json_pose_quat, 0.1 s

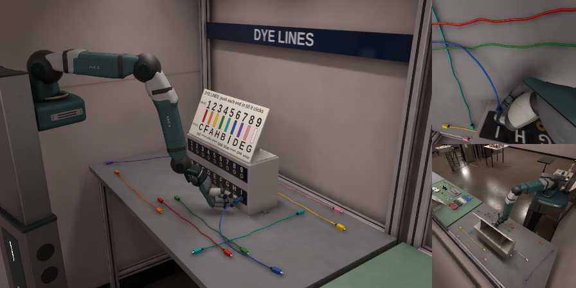R 448 -504 54, 55 -83 -10, 4 15 -99, 0, tips 16 36 124, 16 59 125, 7 44 64. Base. Camera -563 -1334 737, 70 63 -34, 67 -74 -1
{"arm": {"position": [0.448, -0.504, 0.054], "rotation": [0.232, -0.174, 0.722, -0.628], "gripper": 0.000, "thumb": [0.016, 0.036, 0.124], "index": [0.016, 0.059, 0.125], "middle": [0.007, 0.044, 0.064]}, "base": [0.000, 0.000, 0.000]}

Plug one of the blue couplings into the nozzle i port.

{"arm": {"position": [0.450, -0.505, 0.056], "rotation": [0.232, -0.177, 0.721, -0.629], "thumb": [0.020, 0.068, 0.108], "index": [0.023, 0.027, 0.108], "middle": [0.007, 0.045, 0.063]}}
